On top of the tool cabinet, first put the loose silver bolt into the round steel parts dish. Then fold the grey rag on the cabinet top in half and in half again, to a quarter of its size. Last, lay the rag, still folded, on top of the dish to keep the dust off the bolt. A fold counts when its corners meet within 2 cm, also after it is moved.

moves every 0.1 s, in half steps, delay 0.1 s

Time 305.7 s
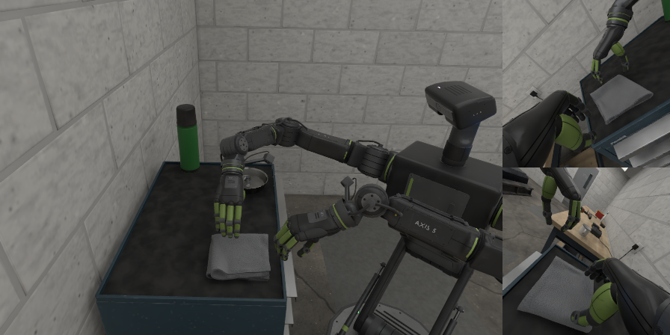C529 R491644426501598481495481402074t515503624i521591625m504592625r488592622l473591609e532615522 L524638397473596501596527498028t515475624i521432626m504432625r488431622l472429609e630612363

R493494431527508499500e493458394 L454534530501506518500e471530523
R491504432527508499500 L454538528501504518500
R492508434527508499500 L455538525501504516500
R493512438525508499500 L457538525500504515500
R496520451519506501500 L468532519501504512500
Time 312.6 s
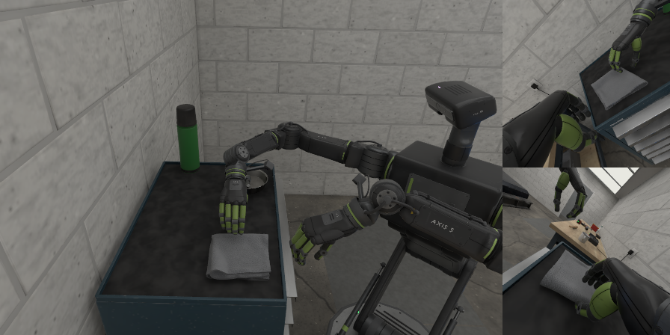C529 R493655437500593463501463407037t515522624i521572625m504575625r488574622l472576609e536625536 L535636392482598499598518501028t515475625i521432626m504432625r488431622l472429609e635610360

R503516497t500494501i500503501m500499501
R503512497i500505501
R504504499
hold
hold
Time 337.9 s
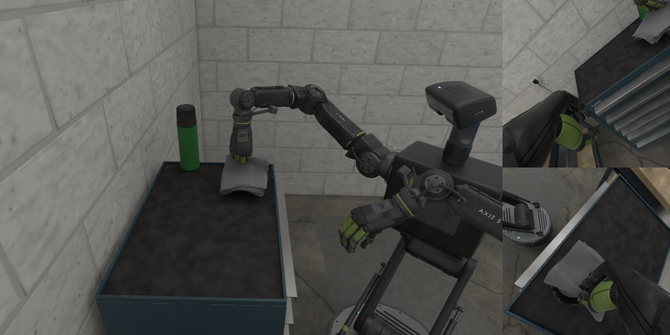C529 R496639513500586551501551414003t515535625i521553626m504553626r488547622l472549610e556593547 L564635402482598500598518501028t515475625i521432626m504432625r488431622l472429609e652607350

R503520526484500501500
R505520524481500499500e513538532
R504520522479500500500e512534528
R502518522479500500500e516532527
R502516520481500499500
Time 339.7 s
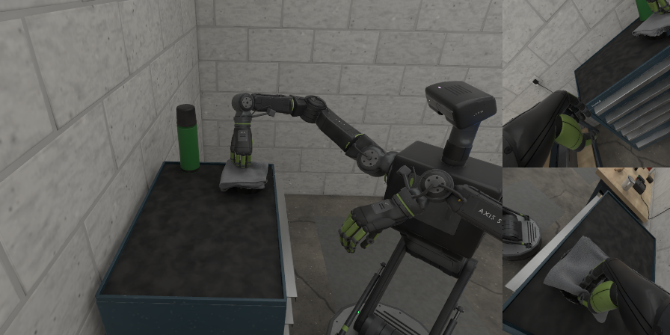C529 R496648521500596528501528404008t515535624i522558626m504558626r487557622l471558611e560607558 L564635402482598500598518501028t515475625i521432626m504432625r488431622l472429609e652607350

Rt500491500i500509499r501507500l501507499
Rt500497500i500502500m500503500
hold
Rt500501500
hold
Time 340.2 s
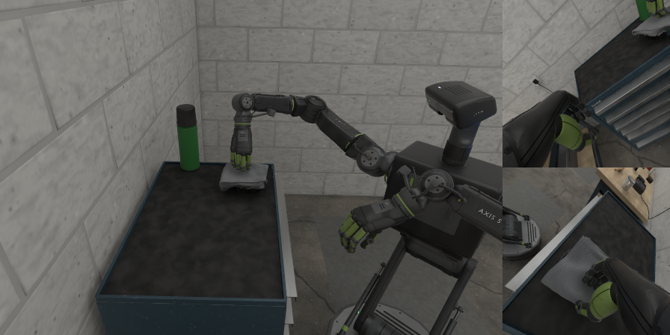C529 R496647521500596528501528404035t515522624i521571625m504571625r488571622l472574609e560607558 L564635402482598500598518501028t515475625i521432626m504432625r488431622l472429609e652607350

hold
R509470508498498501500
R516446514498494501500
R533446505500484500500
R550458492500474500500
R560466483500468500500
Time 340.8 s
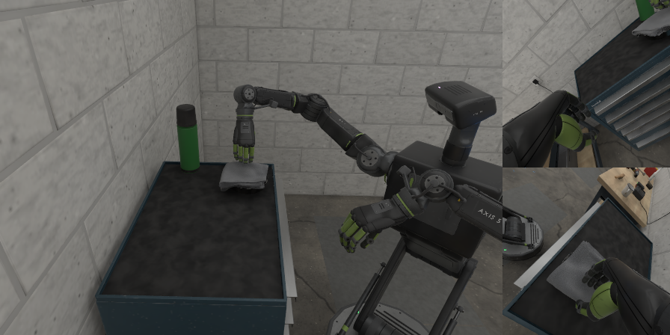C529 R499640522498596528506528404034t515522624i521571625m504571625r488572622l472574609e562605559 L564635402482598500598518501028t515475625i521432626m504432625r488431622l472429609e652607350

R562470478500468500500
R562474478499468498500e522494510
R559476479498470499500e519494509
R538484487499480498500e509496504
hold
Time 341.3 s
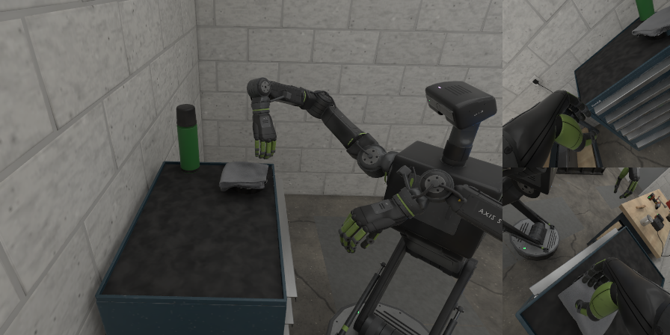C529 R515632517490596525534527410034t515522624i521571625m504571625r488572622l472574609e567603562 L565635402482598500598518501028t515475625i521432626m504432625r488431622l472429609e652607350

hold
hold
hold
hold
hold
R501498498
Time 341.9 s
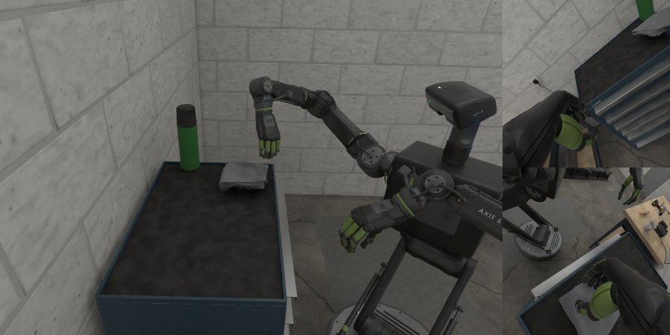C529 R516632517490596525537527411034t515522624i521571625m504571625r488572622l472574609e568602562 L565635402482598500598518501028t515475625i521432626m504432625r488431622l472429609e652607350

hold
R501498498
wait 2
Rt500499501i500502501m500499500
Rt500492502i499510502m500492496r500495498l500499500
Rt500480501i497521501m501476477r501478485l503486495
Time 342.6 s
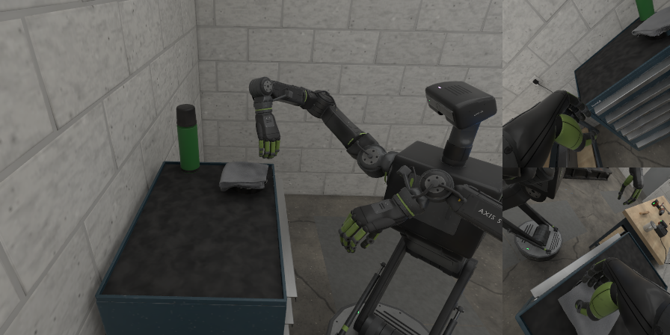C529 R516632516490596525537527411035t515522625i521573626m504571625r488571622l472574609e567602561 L565635402482598500598518501028t515475625i521432626m504432625r488431622l472429609e652607350

Rt500472499i495525499m502475462r502471467l506469480
Rt500474497i497523497m500485462r502477454l506469462
Ri498514497m500497475r501491462l501482459
Ri498506498m501498490l501495475
Rm501499494r500500493l501500491
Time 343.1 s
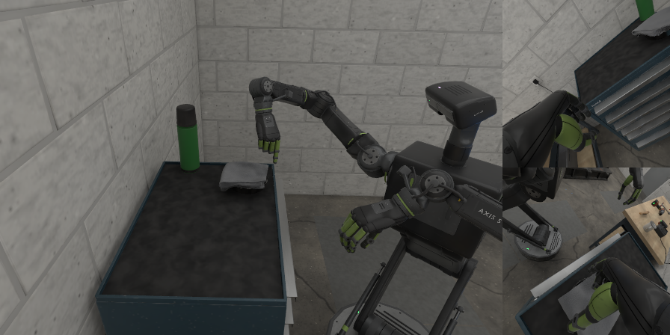C529 R516632516490596525537527411071t515489623i517605624m505545579r490540571l478538567e567602561 L565635402482598500598518501028t515475625i521432626m504432625r488431622l472429609e652607350

Rl501500498
R505498496501496504500t500516501i499489501r500500498l501501496
R511498488504490507500m500500499
R514498484509486510500t500513501i500486501
R516498483509484510500t500511500i500487500
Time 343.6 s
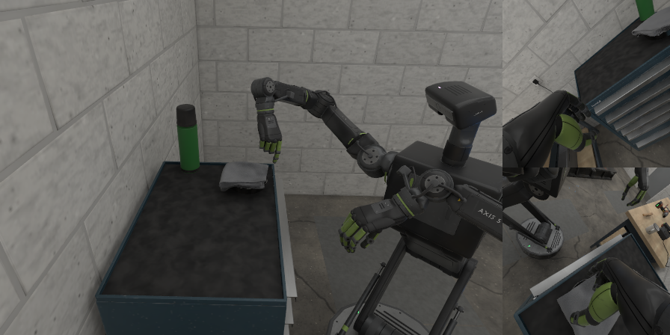C529 R517632515485595527540530414052t515503624i514595625m506544575r490540566l479539560e568602562 L565635402482598500598518501028t515475625i521432626m504432625r488431622l472429609e652607350

R516498483509484510500t500513500i500487500
R514498484509486510500i500489500
R514498484509486510500t500510500i500488500
R514498484507484510500t500509500i500488500
R516498483507484510500t500509500i500488500
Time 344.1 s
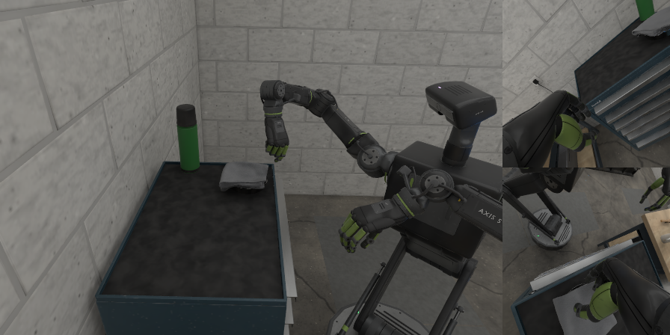C529 R520632511472591532548542423026t515518625i515575625m506544574r490540566l479539560e568601561 L565635402482598500598518501028t515475625i521432626m504432625r488431622l472429609e652607350

R516498485509484510500t500509500i500495500
R516498485509484510500t500504500i500495500
R514498484509486510500t500504500
R514500484509486510500t501503499i501494499
R514500484509484510500t500501500i500499500e503490497
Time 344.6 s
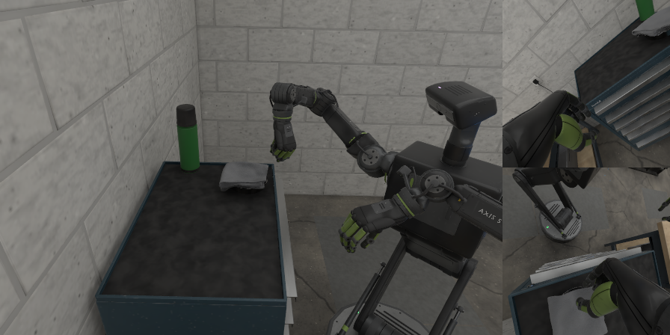C529 R523632507459585534554553434012t515527625i515565626m506544574r490540566l479539560e568600561 L565635402482598500598518501028t515475625i521432626m504432625r488431622l472429609e652607350

R512500484509484510500t500501500
R510500485509484510500
R508502485507484510500
R504506486507486510500
R502508485509486510500
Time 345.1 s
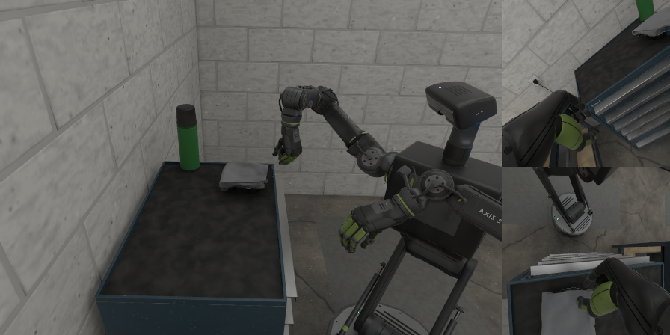C529 R525632503446577534557563447010t515529625i515564626m506544574r490540566l479539560e568598559 L565635402482598500598518501028t515475625i521432626m504432625r488431622l472429609e652607350

R499510484509484510500
R499510484509484510500
R500508485509484510500
R500508485509484510500
R500508485507484510500
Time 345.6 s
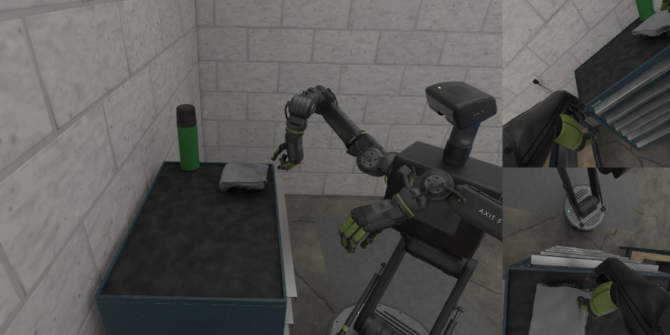C529 R524635499435569531557572461010t515529625i515564626m506544574r490540566l479539560e566597557 L565635402482598500598518501028t515475625i521432626m504432625r488431622l472429609e652607350

R500508485507486510500
R501510487509486510500
R501510487509484510500
R500508485509484510500
R500510485509484510500
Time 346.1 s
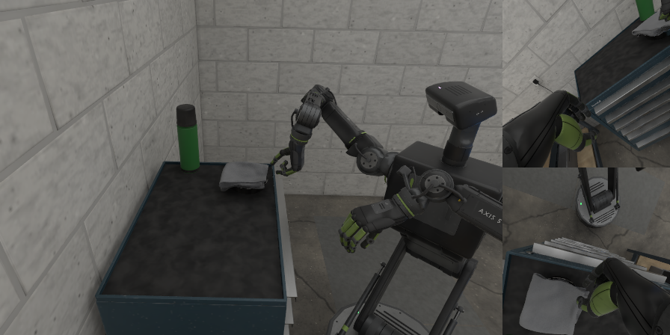C529 R523638495424560526555580475010t515529625i515564626m506544574r490540566l479539560e564596556 L565635402482598500598518501028t515475625i521432626m504432625r488431622l472429609e652607350

R498512486509484510500
R495518489507486509500
R490524495504492505500
R487530499503496503500
R488532503
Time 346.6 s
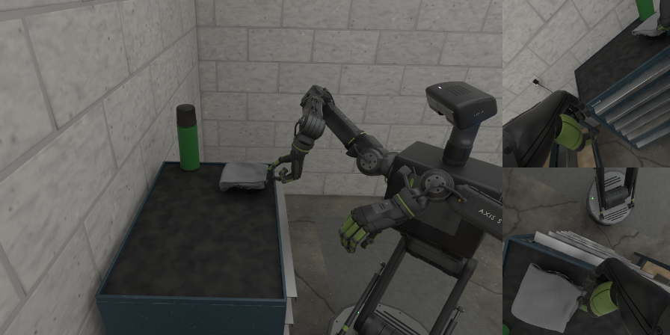C529 R520643493418553521551585486010t515529625i515564626m506544574r490540566l479539560e562596554 L565635402482598500598518501028t515475625i521432626m504432625r488431622l472429609e652607350

R492524502500500500500
R498510501
hold
hold
R494498500
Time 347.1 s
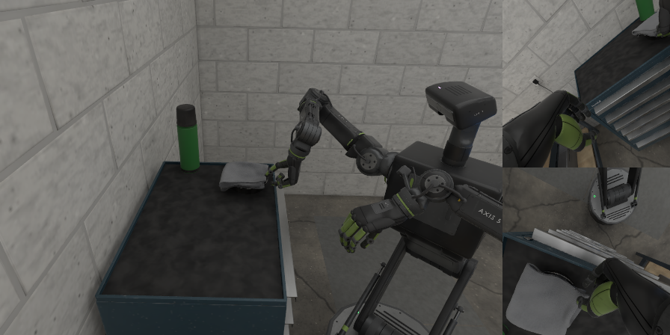C529 R518648493418553521551585487010t515529625i515564626m506544574r490540566l479539560e560599554 L564635402482598500598518501028t515475625i521432626m504432625r488431622l472429609e652607350

R484498501
R479500500
R481500499
R490498501
hold
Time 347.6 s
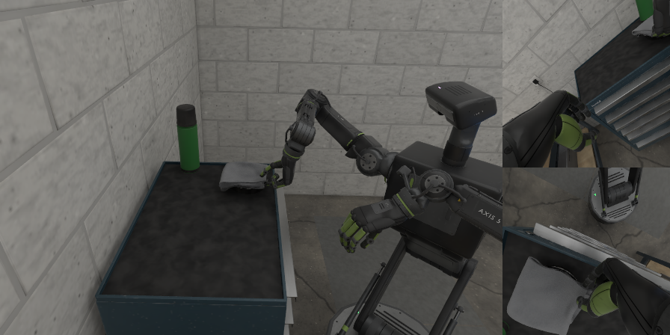C529 R514648493418553521551585487010t515529625i515564626m506544574r490540566l479539560e559599554 L564635402482598500598518501028t515475625i521432626m504432625r488431622l472429609e652607350

hold
hold
Rt500505500i501494500
hold
Rt500505500i501494500
Rt500505500i501494500
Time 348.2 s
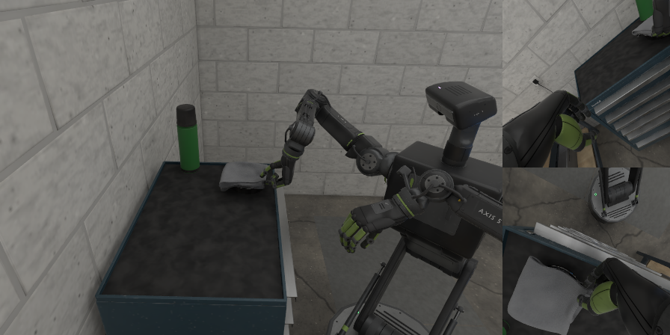C529 R514648493418553521551585487004t515533625i516559626m506544574r490540566l479539560e559599554 L564635402482598500598518501028t515475625i521432626m504432625r488431622l472429609e652607350

Rt499505500i500494500
Rt499505500i500494500
Rt500505500i501494499
Rt500506499i501493498
Rt500508499i501493498
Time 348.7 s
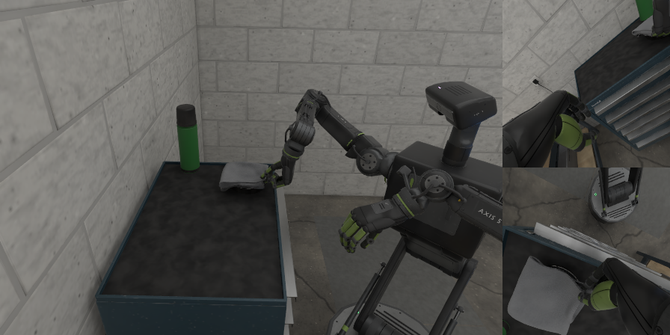C529 R514648493418553521551585487000t515538625i516554626m506544574r490540566l479539560e559599554 L564635402482598500598518501028t515475625i521432626m504432625r488431622l472429609e652607350

Rt500506499i500496499
Rt501509497i502491497m500500499r500500499l500500499
Rt501514495i502485495m500500497r500500497l500500497
Rt502515494i503484494l501500497
Rt501515495m500500497r500500497
Rm500500497r500500497l501501497
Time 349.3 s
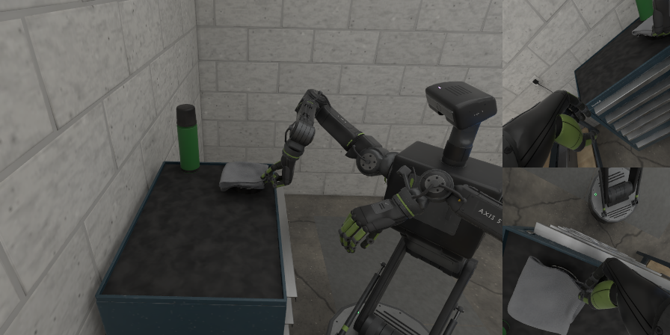C529 R514648493418553521551585487000t515539625i516554626m506544572r490540563l479539557e559599554 L564635402482598500598518501028t515475625i521432626m504432625r488431622l472429609e652607350

Rm500500497
Rm500500497r500500497l500500498
Rm500500497r500501497l500500498
Rm500500497l500500498
Rt501519493i502480492m500500497r500501498l500501498
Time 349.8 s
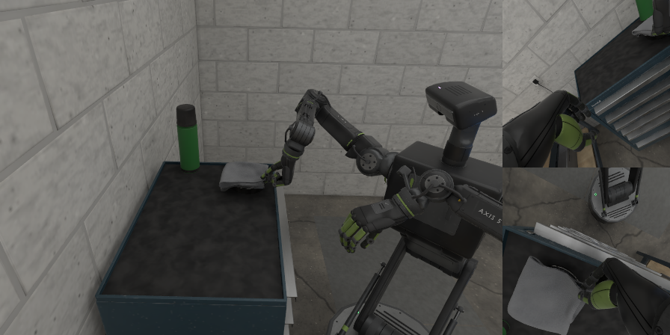C529 R514648493418553521551585487000t516539625i517554626m506544567r490540559l479540554e559599554 L564635402482598500598518501028t515475625i521432626m504432625r488431622l472429609e652607350

Rt501520492i502479491m500500497r500501498
Rt501521492m500501498l500501499
Ri501479491m500501498r500501499l500501499
Rr500502499l500501499
hold
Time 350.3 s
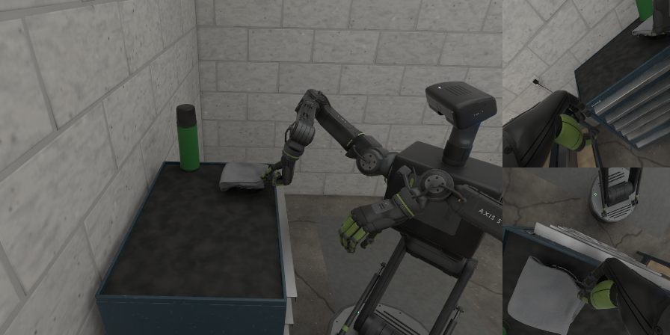C529 R514648493418553521551585487000t516539625i519554626m506545563r490541556l478541551e559599554 L564635402482598500598518501028t515475625i521432626m504432625r488431622l472429609e652607350

hold
R500492494502500499500
R499486490
R497486488
R494490487
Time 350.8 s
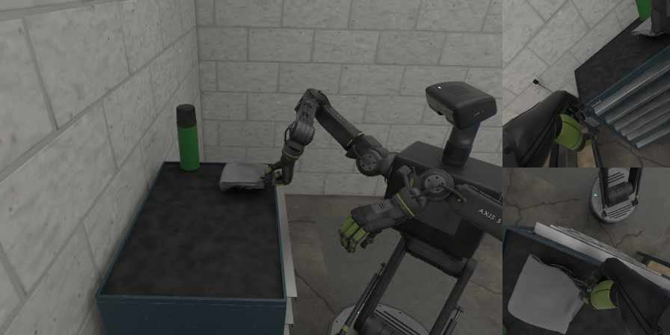C529 R513647492418553522551585487000t515540625i516554626m506545562r490543556l478542551e558598552 L564635402482598500598518501028t515475625i521432626m504432625r488431622l472429609e652607350

R492494488
R490494488
hold
hold
hold
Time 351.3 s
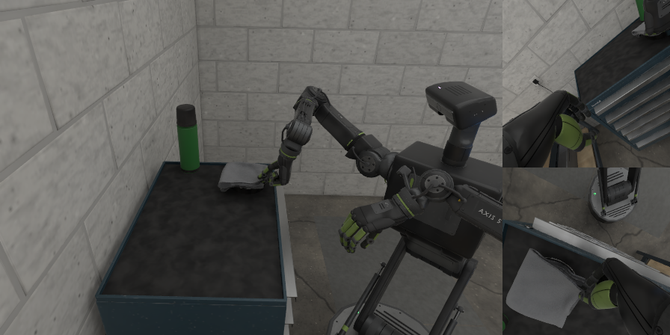C529 R511645490418553522551585487000t515540625i516554626m506545562r490543556l478542551e557595549 L564635402482598500598518501028t515475625i521432626m504432625r488431622l472429609e652607350

hold
hold
hold
R502498501
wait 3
R501498498
R499498498498500499500
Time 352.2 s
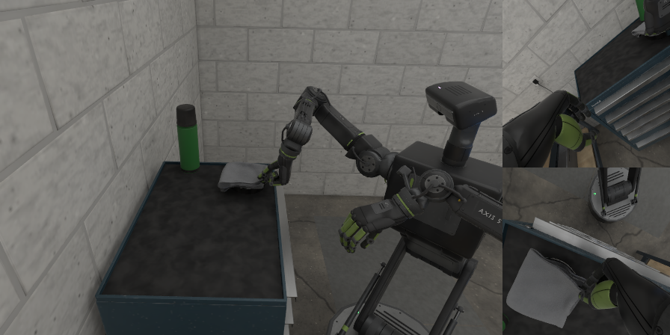C529 R511646490418553521551585487000t515540625i516554626m506545562r490543556l478542551e557596550 L564635402482598500598518501028t515475625i521432626m504432625r488431622l472429609e652607350

R499496498
hold
hold
hold
R502496499501500502500t502518493i503481493m500500501r499500501l500500501
R503494497t501508497i501492497m500499505r500499504l500500503
